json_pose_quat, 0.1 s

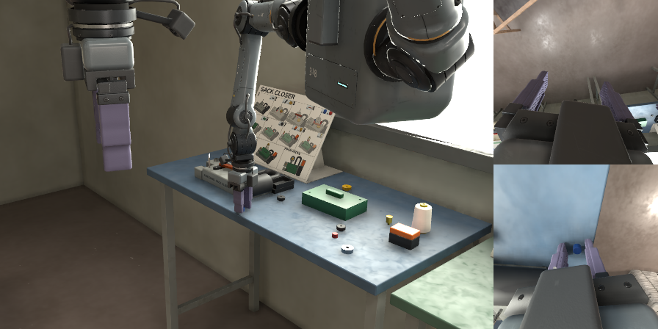R 94 -543 836, 0 0 -100, 80 60 0, 33. L 541 374 1353, 0 0 -100, 0 -100 0, 94. Base. Camera 587 1011 1550, -29 -90 -33, -95 31 1
{"right": {"position": [0.094, -0.543, 0.836], "rotation": [0.001, -0.448, -0.894, 0.002], "gripper": 0.033}, "left": {"position": [0.541, 0.374, 1.353], "rotation": [0.000, 1.000, 0.000, 0.000], "gripper": 0.094}, "base": [0.000, 0.000, 0.000]}

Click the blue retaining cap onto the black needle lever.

{"right": {"position": [0.094, -0.542, 0.836], "rotation": [0.001, -0.449, -0.894, 0.002], "gripper": 0.000}, "left": {"position": [0.540, 0.374, 1.353]}}
